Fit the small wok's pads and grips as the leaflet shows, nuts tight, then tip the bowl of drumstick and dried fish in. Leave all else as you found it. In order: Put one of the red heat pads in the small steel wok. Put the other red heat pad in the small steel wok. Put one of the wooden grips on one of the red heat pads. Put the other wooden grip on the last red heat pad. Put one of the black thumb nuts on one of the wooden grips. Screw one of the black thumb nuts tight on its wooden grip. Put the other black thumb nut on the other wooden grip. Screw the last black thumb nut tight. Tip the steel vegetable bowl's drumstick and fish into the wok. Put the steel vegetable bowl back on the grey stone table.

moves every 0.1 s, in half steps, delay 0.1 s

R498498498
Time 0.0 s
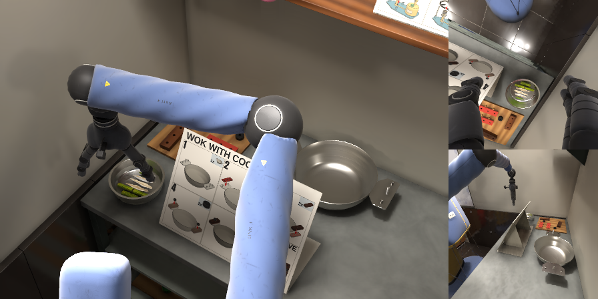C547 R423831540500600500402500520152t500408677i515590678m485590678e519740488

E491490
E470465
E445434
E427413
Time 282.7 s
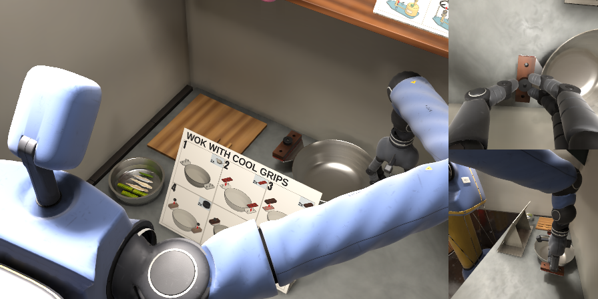C547 R608857546500600500417500556017t500479677i515519678m485520678e606730445

R497496499500518500500
R497496499500528500500
R497496499500530500500
R497496499500530500500
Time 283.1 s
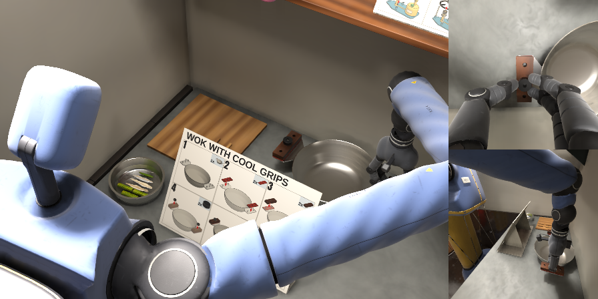C547 R608857546500600500424500565017t500479677i515519678m485520678e607731444

R497496499500530500500
R497496499500530500500
R499496498499530498500
R500496500499530498500
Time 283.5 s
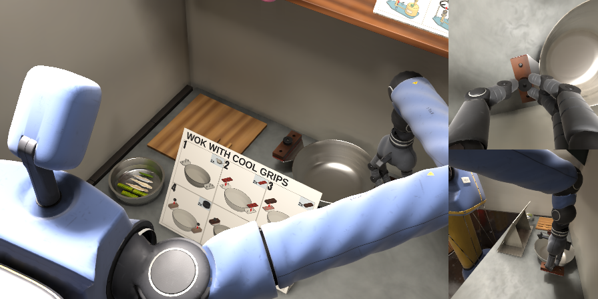C547 R608857546499600500441499581017t500479677i515519678m485520678e607733444

R498496501500530500500
R497496499500530500500
R496496497500530500500
R497496499500530500500
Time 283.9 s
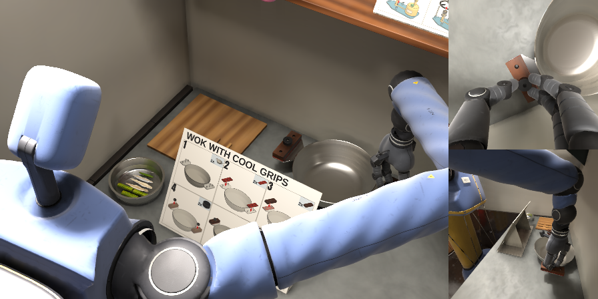C547 R608857546500600500462500592018t500479677i515519678m485520678e608735444

R497496499500530500500
R497496499500530500500
R497496499500530500500
R499496498500530500500
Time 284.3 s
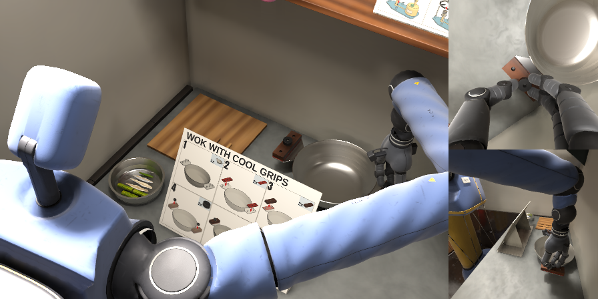C547 R608857546500600500484500599018t500479677i515519678m485520678e608737443

R499496498500530500500
R497496499500524500500
R497496499502512499500
hold
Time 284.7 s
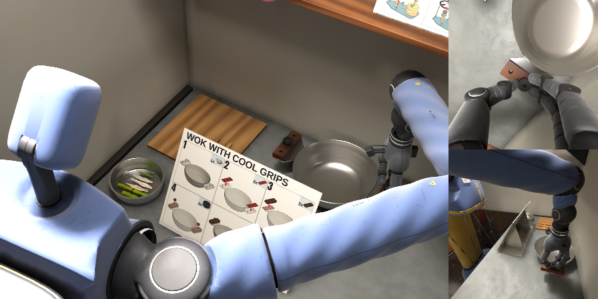C547 R607857546500600500506500600018t500479677i515519678m485520678e608739442

hold
R499496498499504498500
R497496499500530500500
R497496499500558500500
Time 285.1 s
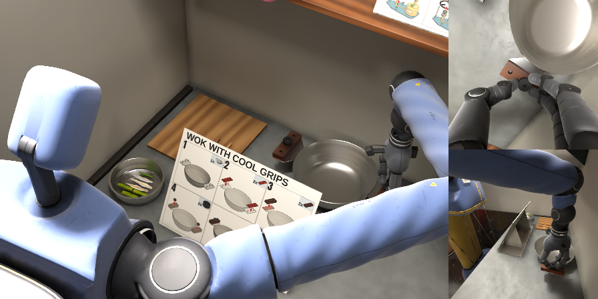C547 R607857546500600501508499600018t500479677i515519678m485520678e608739442

R497496499500572500500
R497496499500576500500
R500496500500576500500
R499496498500572500500
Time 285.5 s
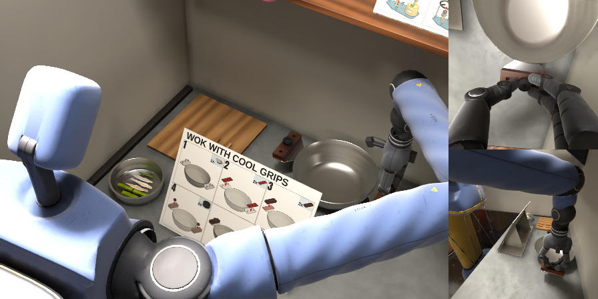C547 R607857547500600501555499583018t500479677i515519678m485520678e609742442

R496496497500546500500
R497496499500518500500
hold
hold
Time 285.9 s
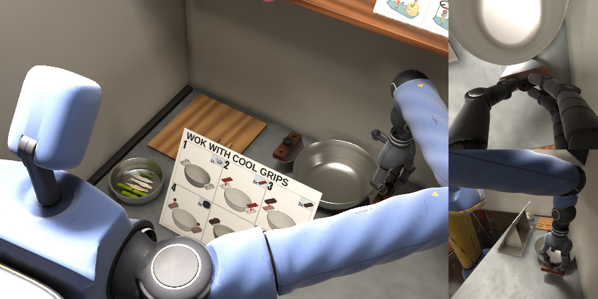C547 R607857547500600501581500558018t500479677i515519678m485520678e609745441

R497496499500500500500t500506498i500497499m500496499
Rt500502500i500499500m500498500
Rt500499500i500501500m500501500
Rt500498500i500502500m500502500
Rt500497500i500503500m500503500
Ri500503500m500503500
Ri500503500
Rt500499500i500501500
Rt500499499
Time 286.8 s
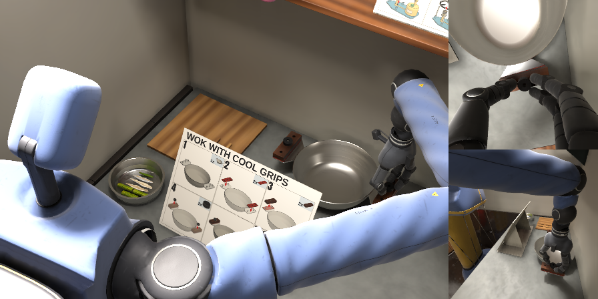C547 R607857547500600500581500558025t500475677i515523678m485523679e609745442

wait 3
R497496499500498500500
R497496499500476500500
R499496498500452500500
R499496498500442500500
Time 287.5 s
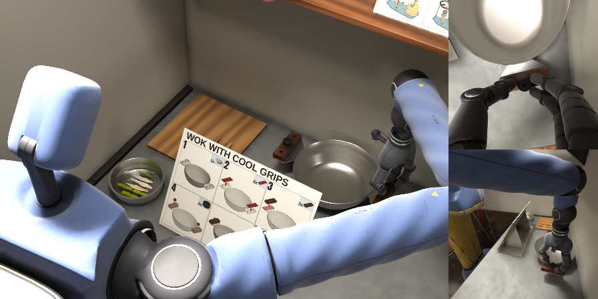C547 R607857547500600500577500564026t500475676i515523678m485524679e609745442

R497498499500440500500
R497496499500440500500
R497496499502440499500
R498496501502440499500
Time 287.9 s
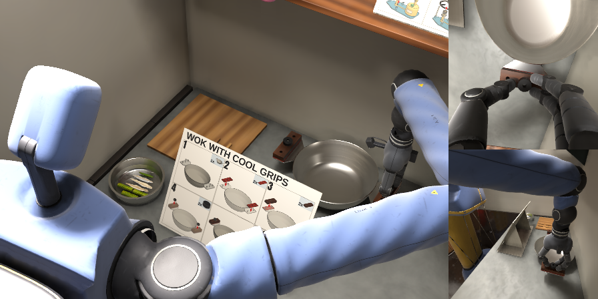C547 R608857547499600500535500594026t500474676i515523678m485524679e609744442

R499496498499440498500
R497496499499440498500
R497496499500440500500
R497496499500440500500
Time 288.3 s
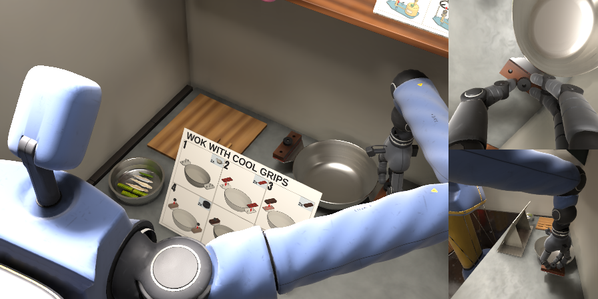C547 R608857547500600500489500599026t500474676i515523678m485524679e609742442

R497496499500440500500
R497496499500440500500
R499496498500440500500
R497496499500440500500
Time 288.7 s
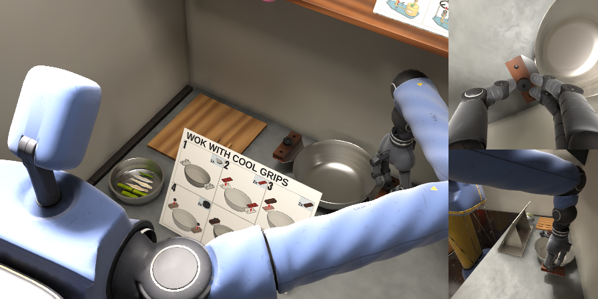C547 R608857547499600500451500587026t500474676i515523678m485524679e609741442

R497496499500440500500
R497496499499440498500
R497496499499440498500
R496498497500440500500
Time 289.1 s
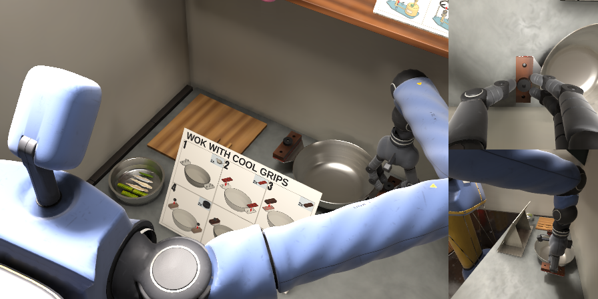C547 R608857547500600500414500550026t500474676i515523678m485524679e608740443

R496498497500442500500
R497496499500442500500
R497494499500440500500
R499496498500440500500
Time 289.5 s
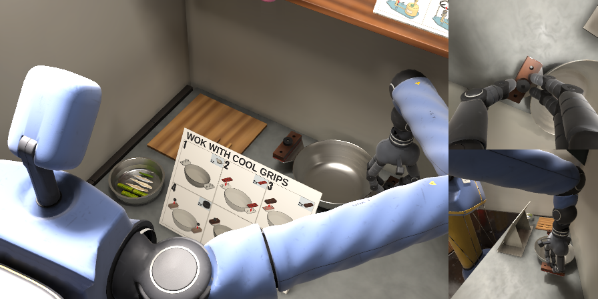C547 R608857547500600499400500507027t500474677i515523678m485524679e608738443

R497496499502440499500t500501500
R497496499502440499500
R498496496500440500500
R497498499500442500500
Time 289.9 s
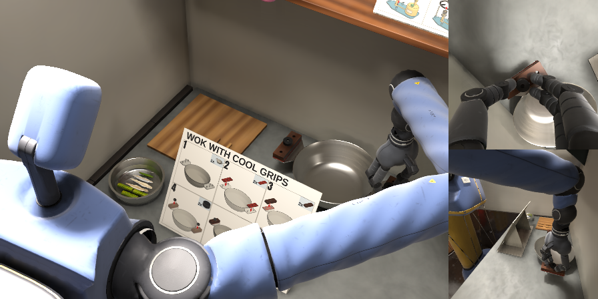C547 R608857547500600500408500461026t500475677i515523678m485524679e608737443

R496496500500464500500
R496496500500488500500
hold
hold
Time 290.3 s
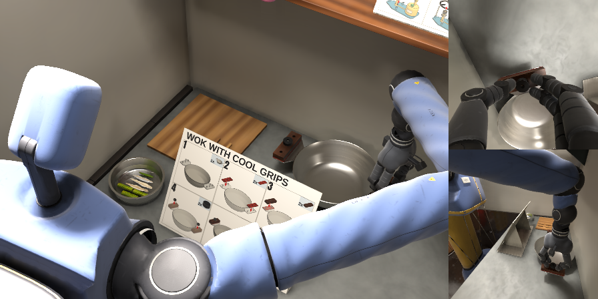C547 R608857547500600500419500442027t500474677i515523678m485524679e608736444

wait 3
R496496500i500496501m500494500
hold
R497496499i500495500m500494500
Rt500501500i500494500m500494500
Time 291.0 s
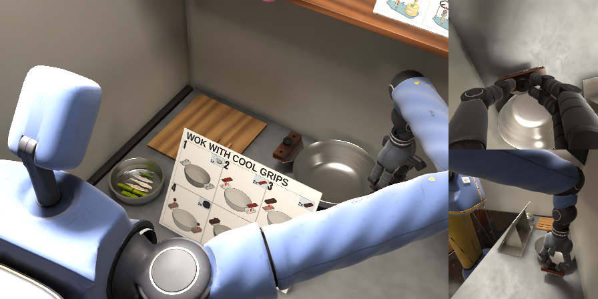C547 R608857547500600500419500442024t500474677i515521679m485520679e608736444

Ri500494500m500494500
Ri500494500m500499499
Ri500494500
Ri500498499m500496498
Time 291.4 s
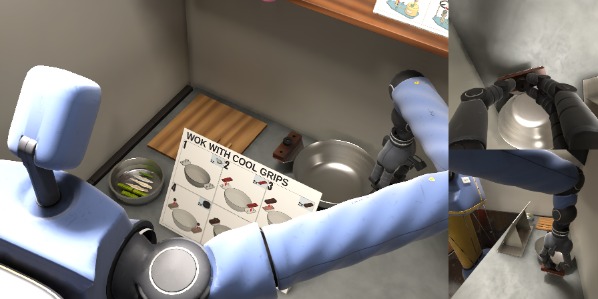C547 R608857547500600500419500442020t500474677i515515679m485517679e608736444

Rt500505498i500497498m500494498
Rt500506498i500496497m500493498
Ri500496498
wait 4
R497496499499514498500
R497496499500546500500m500493498
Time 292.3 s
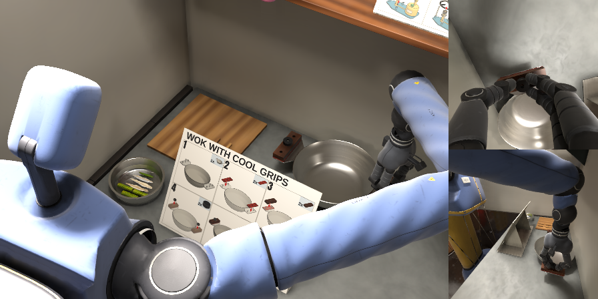C547 R608857547500600500419500442018t500475677i515513678m485517678e608736444

R498496501500570500500
R499496498500576500500t500506498i500495498
R498496496500578500500t500506498m500492497
R498496496500578500500
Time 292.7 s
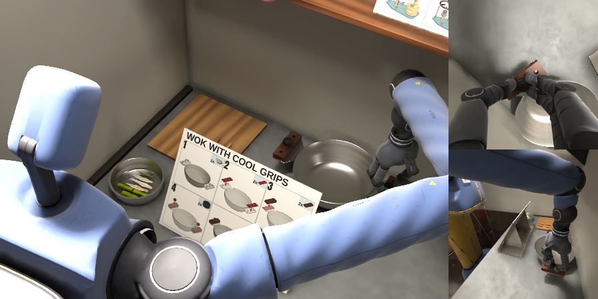C547 R608857547500600500400500491017t500475676i515513678m485517679e609741443

R496498497499578498500
R496496497499578498500
R496496497500576500500
R497496499500472500500
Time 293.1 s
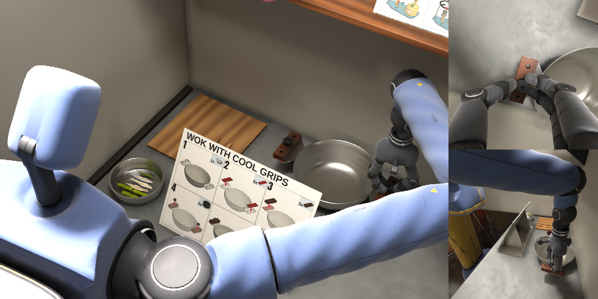C547 R608857547500600500413500549017t500475676i515513678m485517679e609745442

hold
R497496499
hold
hold
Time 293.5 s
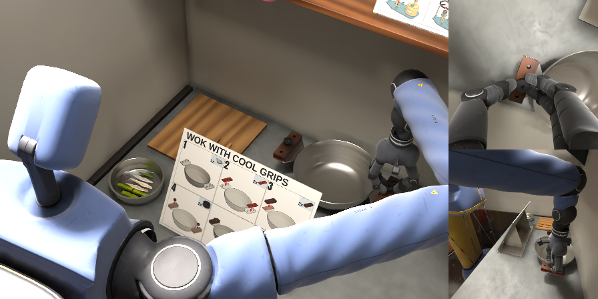C547 R608857547500600500405500531018t500475677i515513678m485517679e609744442

Rt500503499i500497499m500496499
Rt500501500i500499500m500499500
Rt500499500i500501500m500501500
Rt500497500i500503500m500503500
Rt500497500i500504500m500503500
Ri500503500
Rt500501500
Rt500503500i500506500m500504500
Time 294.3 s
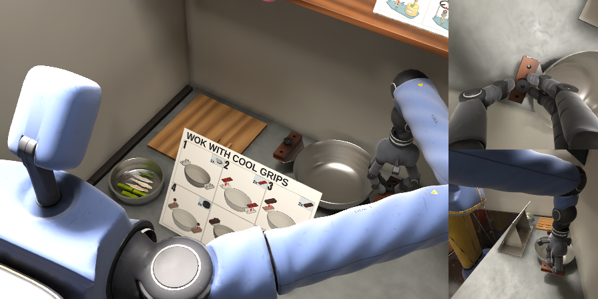C547 R608857547500600500405500531024t500472677i515517678m485520679e609744442

Ri500506500
Rt500502500m500503499
hold
Rt500502500
hold
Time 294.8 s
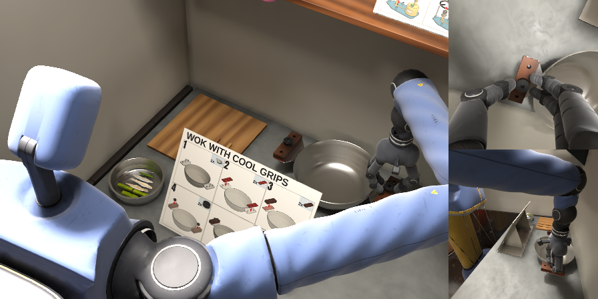C547 R608857547500600500405500531027t500474677i515523678m485524678e609744442

R497496499500488500500
R497496499500464500500
R497498499500446500500t500502499
R498498501500440500500
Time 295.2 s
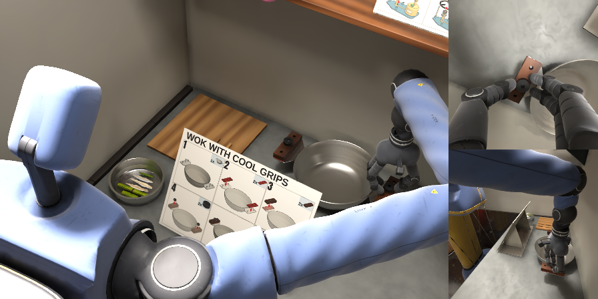C547 R608857547500600500401500513026t500475677i515523678m485524678e609744442

R496496502500440500500
R496496500500440500500
R497496499500452500500
R497496499502476499500
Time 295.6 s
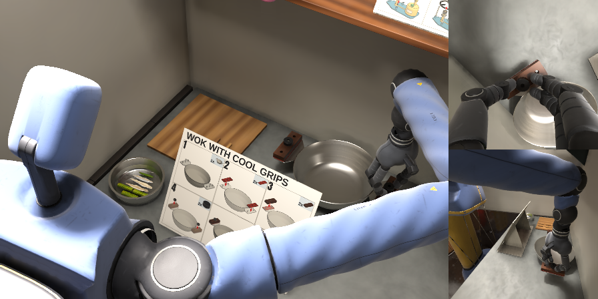C547 R608857547500600499405499469026t500475677i515523678m485524678e609742443

hold
hold
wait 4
Rt500501500i500495500m500495500
Rt500499500
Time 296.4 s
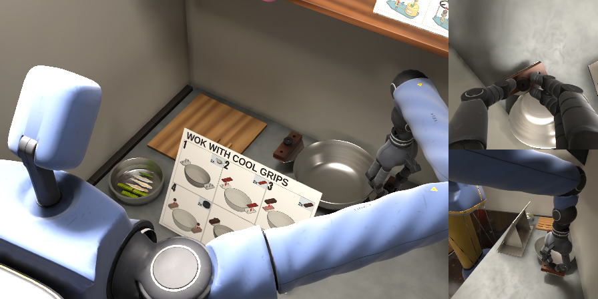C547 R608857547500600500407500463026t500475677i515523678m485524678e609742442

Rt500499500i500495500
Rt500501500i500495500m500495500
Rt500501500i500495500m500495500
Ri500494500m500495500
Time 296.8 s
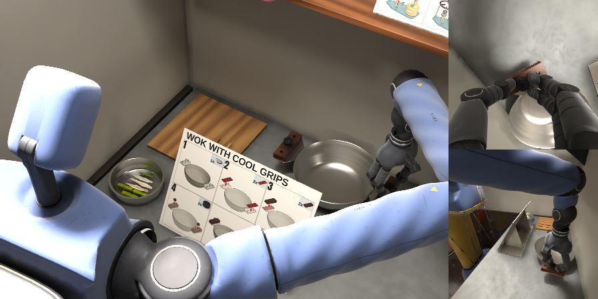C547 R608857547500600500407500463022t500474677i515518678m485519678e609742442

Ri500500499m500495500
Ri500498499m500499500
Rt500504499i500496498m500498499
Rt500505498i500494498m500497498
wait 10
R499496498500504500500
